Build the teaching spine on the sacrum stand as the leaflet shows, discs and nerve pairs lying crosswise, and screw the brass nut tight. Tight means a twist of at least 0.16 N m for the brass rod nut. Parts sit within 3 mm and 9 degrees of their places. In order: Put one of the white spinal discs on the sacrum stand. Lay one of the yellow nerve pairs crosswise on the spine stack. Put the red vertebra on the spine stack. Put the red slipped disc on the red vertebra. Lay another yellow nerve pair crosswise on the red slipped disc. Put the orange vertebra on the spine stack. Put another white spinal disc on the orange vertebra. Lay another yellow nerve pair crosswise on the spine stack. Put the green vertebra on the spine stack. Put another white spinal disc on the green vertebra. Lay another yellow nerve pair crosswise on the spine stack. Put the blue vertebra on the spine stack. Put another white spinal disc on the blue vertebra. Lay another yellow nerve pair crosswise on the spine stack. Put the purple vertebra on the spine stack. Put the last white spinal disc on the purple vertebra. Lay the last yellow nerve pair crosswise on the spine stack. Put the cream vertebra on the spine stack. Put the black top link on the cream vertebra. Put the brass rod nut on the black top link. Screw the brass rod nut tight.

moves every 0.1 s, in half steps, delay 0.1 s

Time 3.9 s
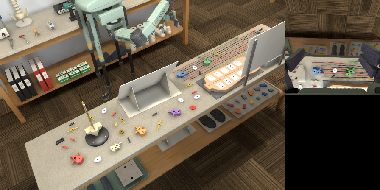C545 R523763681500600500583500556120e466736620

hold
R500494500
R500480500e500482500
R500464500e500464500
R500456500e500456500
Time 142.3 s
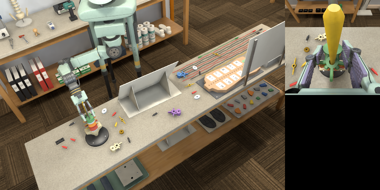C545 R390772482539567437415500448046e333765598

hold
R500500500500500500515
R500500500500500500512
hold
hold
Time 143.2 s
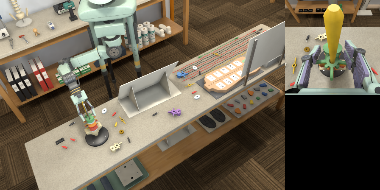C545 R389770483539567437415500448058e332764600

R465434558
R462418557502498502500
R473410546505498503500
R496404529509500504500
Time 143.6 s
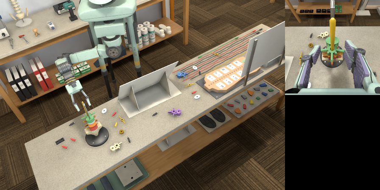C545 R382755495539568437415500447058e330756608

R522404516511500506500
R560426516514500507500
R591454525514500507500
R604480530512500508500
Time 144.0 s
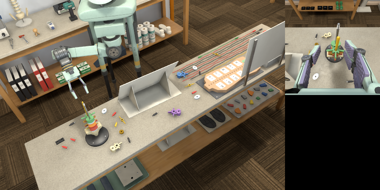C545 R390738500535575443415501448058e332737601

R604492530511500506500
R606498530511500506500
R608500531511498506500
R606502530509498506500
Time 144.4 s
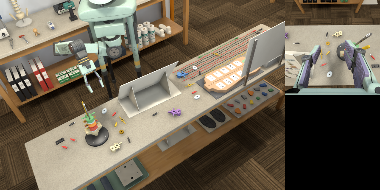C545 R413736506530581450414500448058e338724593

R604502530509500506500e542448447
R606500532511500506500e549464427
R606500530511500506500e555484409
R608500529511500506500e566498395
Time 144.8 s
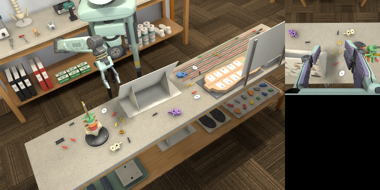C545 R436736513526586457414500448058e348715578

R604502530511500506500e574498399
R606500532511500506500e585494405
R606500532509500506500e594484420
R608502531509500506500e603490424
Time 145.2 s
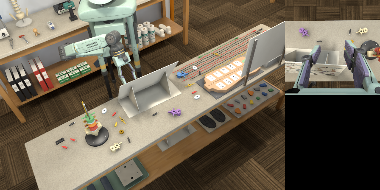C545 R459736519522591464414500449058e366713557

R606500530509500506500e604484438
R606502530511500506500e609486445
R606502532511500506500e614494450
R609506533511498506500e615490463
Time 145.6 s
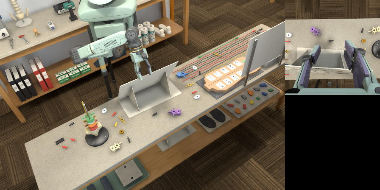C545 R483737525517594471414500449058e391711544

R604512530509500506500e606484481
R602518530509500504500e605486487
R602524530509500504500e611510482
R602534528511500504500e612532479
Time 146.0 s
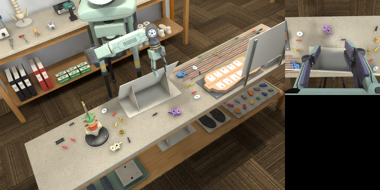C545 R506740532512597479414500449058e415709540

R600544529511500506500e610532490
R595550528509500506500e602524502
R593550528509500504500e597524507
R595554528511500504500
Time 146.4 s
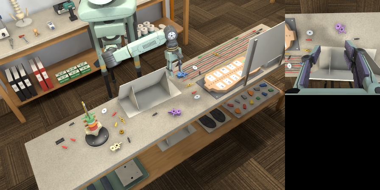C545 R527749538507599487414499449058e439715539

R593556526509500504500
R591556525509500504500
R591554525509500504500e591524535
R578546521509500504500
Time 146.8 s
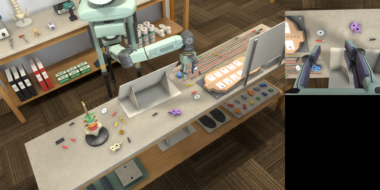C545 R547761544502600495414499449058e460721545

R565538518507500503500
R540524508
R519512504502500500500
R506504499
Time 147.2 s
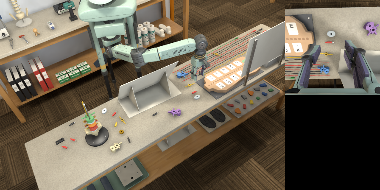C545 R559768547499600499414499450058e471725551

hold
R500500498500500498500
hold
hold
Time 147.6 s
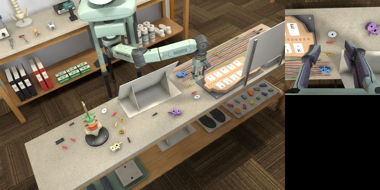C545 R560768547500600500414500449058e471725550

hold
Re497478507
Re495458513
R500498500e495452517
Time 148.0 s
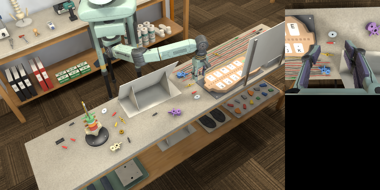C545 R560768547500600500414500449058e470721552

Re496454519
Re497456523
Re499458525
Re501460526
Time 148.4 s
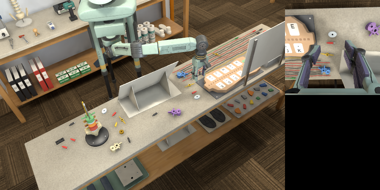C545 R560768547500600500414500449058e470711557

Re503464526
hold
hold
hold
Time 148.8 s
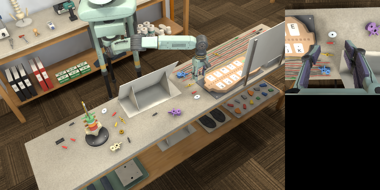C545 R560768547500600500414500449058e470707560

R500518500
R500538500e498526480
R500566500e497550464
R500586500e497568456
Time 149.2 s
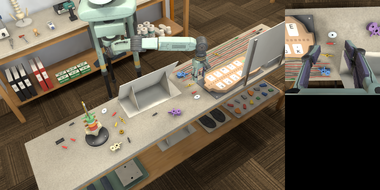C545 R560774547500600500414500449058e470712556

R500594500e498574458
R498596500e500566467
R500586500
R500572500500502500500
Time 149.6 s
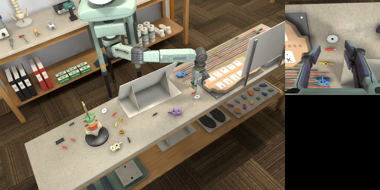C545 R560794547500600500414500449058e470726549

R498552500
R498530500
R500514500
hold
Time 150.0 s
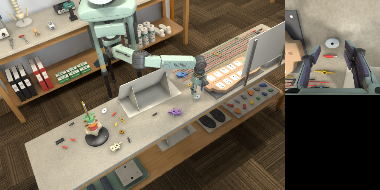C545 R559804547500600500413500450058e470729548

R500500500
hold
R500502498
R500516500500498500500
R500532500
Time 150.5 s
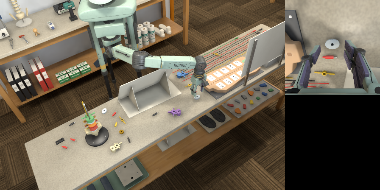C545 R559806547500600500414500450058e470730548

R500544500500498500500
R502546500
R500536500
R500522500
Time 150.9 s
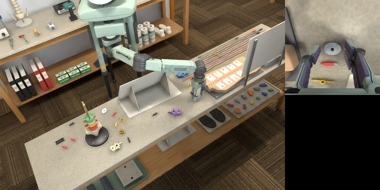C545 R560815547499600500414500449058e471735548

R500510500
hold
hold
R500500500500500500484
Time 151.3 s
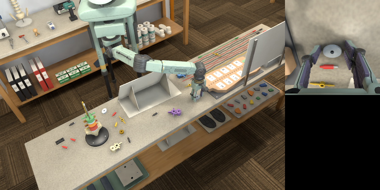C545 R560816547500600500414500449058e471735547

hold
hold
hold
hold
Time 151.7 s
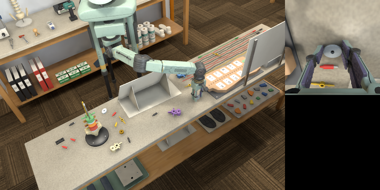C545 R560816547500600500414500449044e471735547

hold
R500500500500500500497
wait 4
R500482500
R495460497
R473438489
R449428478
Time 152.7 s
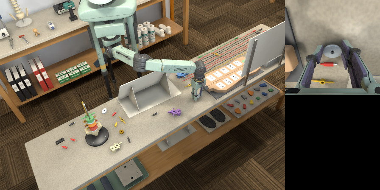C545 R559810547500600500414500449044e468731547

R426434468
R411448463
R406456460e403478464
R402456459e398500461
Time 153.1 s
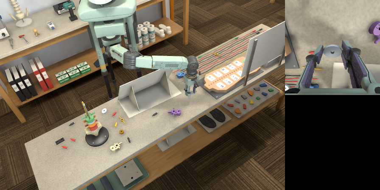C545 R542797540500600499414500449044e450722540

R402456459e400506467
R402456459e402496479
R404456458e405506483
R404456458e406506488
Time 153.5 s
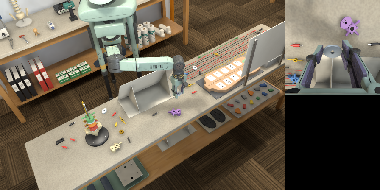C545 R521787531500600499414500449044e428722535

R401456457
R402456459
R404454460
R404456460
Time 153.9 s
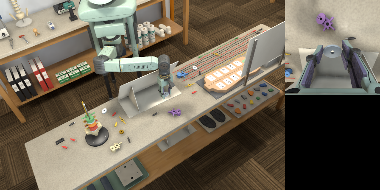C545 R500778523500600500414500449044e408719536

R401456457
R404456460
R406456460
R406458460
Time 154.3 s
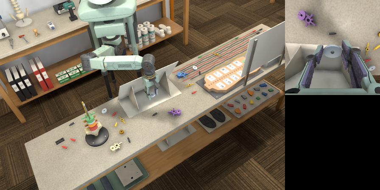C545 R479768514500600500414500449044e391716541

R404458458
R404456458
R406456460500498500500
R406456460
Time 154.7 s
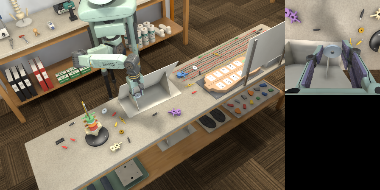C545 R458758505500600500414500449044e378715548

R404456458
R404456460
R404456460
R406458460
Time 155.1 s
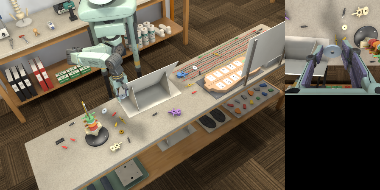C545 R437749497501600500415501448044e371714554

R406458460e486482521
R406456460
R404456460
R404458458
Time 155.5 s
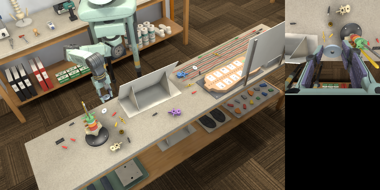C545 R417739488501600500415501448044e368711557

R408468459
R411478463498500502500
R431496471
R451510479
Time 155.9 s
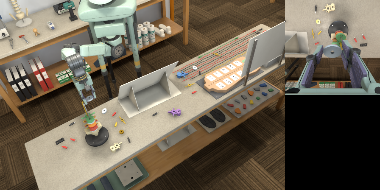C545 R397733480501600500415501448044e369710557

R475516487
R491514494
R500510498
R502508500
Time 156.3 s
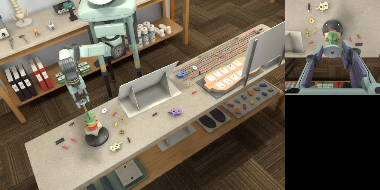C545 R392736478500600500415500448044e368712557

R502508500
R500508500
R500506500
hold
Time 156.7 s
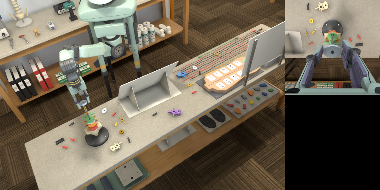C545 R392737478500600500415500448044e367712557

hold
hold
R500508500
R500516502
R498522502491500494500
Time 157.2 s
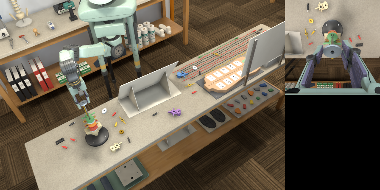C545 R392739478500600500415500448044e366713557

R498524502481500487500
R496528503474500483500
R496534503470500482500
R497536505469500480500
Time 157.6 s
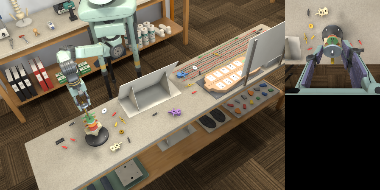C545 R392744479509598485415500448044e353720567

R497536505469500478500
R496536503469500478500
R496538503469500480500
R497538505469500480500
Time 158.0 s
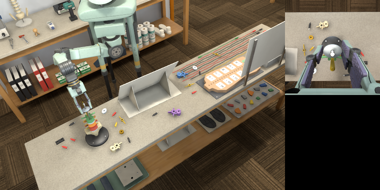C545 R391752480523590462415500448044e340734580

R497540505469500480500
R496540503469500480500
R496540503472500481500
R498538502476500482500
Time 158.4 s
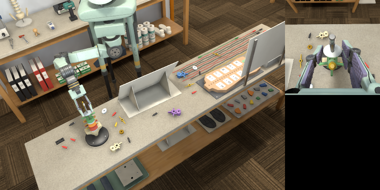C545 R391761480535574443414500448045e333753592

R498534502481500487500
R498528502489500494500
R500518500
R500510500
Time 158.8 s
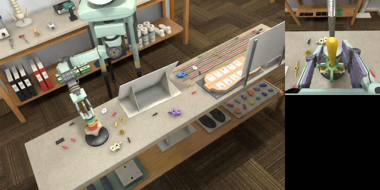C545 R391768481540564435415501448044e332763598

hold
hold
hold
R500500500500500500511
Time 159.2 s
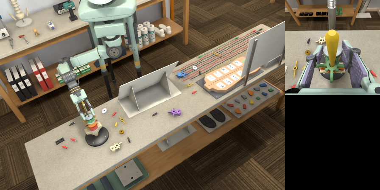C545 R391768481540564435415501448044e332763598

hold
hold
hold
hold
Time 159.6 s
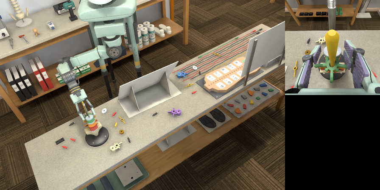C545 R391768481540564435415501448055e332763598

hold
R495492507
R487480519
R473460540
R460438563
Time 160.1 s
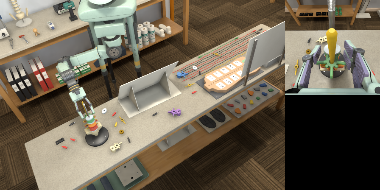C545 R388764485540564435414500448055e331762602

R473430581500496502505
R512440591500490510500
R552456594499486516500
R576468595500484520500
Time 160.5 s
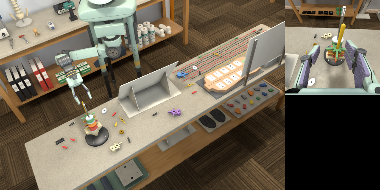C545 R389751504539566436418494444060e329755613

R586476593502482522500
R592476592502480522500
R590476592502480522500
R590476592502478520505
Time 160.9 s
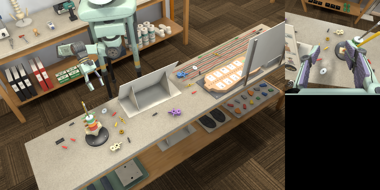C545 R408745524535573442427482434060e329743616

R592476592502478520504
R590478590502478520500
R592478594502478520500
R592476594504478520500
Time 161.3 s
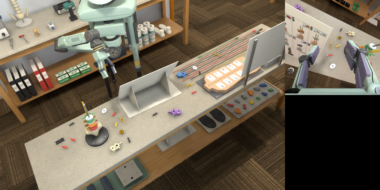C545 R427740544531579447442472424065e333727612

R590476592504476518503
R590478592504476518500e546420436
R590478592504476518505e561424406
R592476592505476515500e578424390
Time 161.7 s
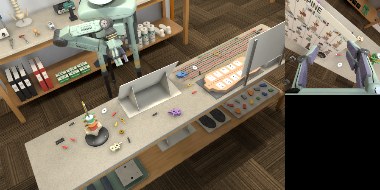C545 R446735563528584453460466415070e343709599

R582480583505478513500e587432395
R564486565504482511500e580450412
R549492549504486509500e575466426
R546494544504488507500e586478411
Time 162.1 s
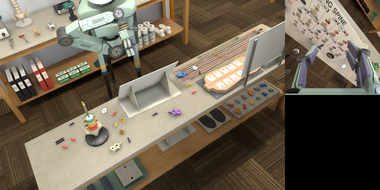C545 R461732578525587458474465410070e360696580

R548496543502488508504e612492388
R552502545502486508500e636500383
R554508544504486509500e645504401
R554508546504486509500e646504426
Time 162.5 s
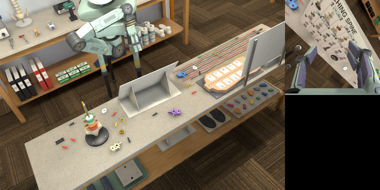C545 R472732587523590462485465407074e387695557

R544508536502488508500e613504455
R524506520e559502480
hold
R500500500500500498505
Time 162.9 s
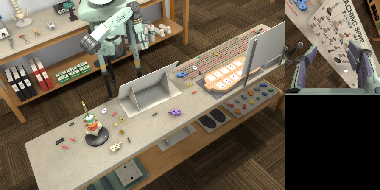C545 R478733592522591464491465407074e402696551

R500500500
hold
R500500500500500500497
hold
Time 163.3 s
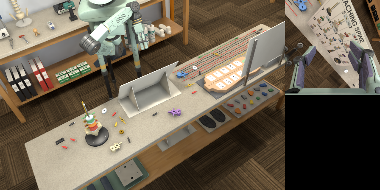C545 R478733592522591464491465407078e402696551

hold
hold
R485502489500498502516
R470506471500496502500
